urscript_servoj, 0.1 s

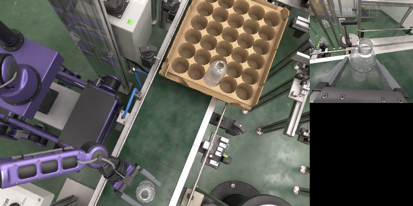R joints -111 -53 -110 121 -133 43 -79, 602 -158 115, 77 -21 -60, -26 -96 0, 80. Torso joints 54. Camera 578 -57 1048, -8 19 -98, 92 40 0
servoj([-1.9328, -0.9273, -1.9239, 2.1190, -2.3254, 0.7462, -1.3765])
rq_move(1)
set_torso([0.054])

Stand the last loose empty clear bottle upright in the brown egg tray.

servoj([-1.9326, -0.9259, -1.9234, 2.1181, -2.3228, 0.7448, -1.3782])
rq_move(20)
